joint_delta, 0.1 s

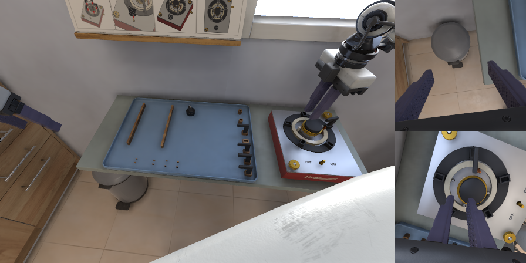R joints 71 88 -69 103 -90 93 -61, 376 -490 132, 0 -1 -100, -97 23 0, 22. L joints 96 51 -97 85 -89 70 -172, 590 286 144, 28 -13 -95, -44 -90 0, 93. Torso joints 336. Base. Head -20 52. Camera 140 -26 518, 58 -21 -79, -34 -94 0

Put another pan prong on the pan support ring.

R552451449522492504599500 L495501503500497499500500 T502 B500500500 E500500
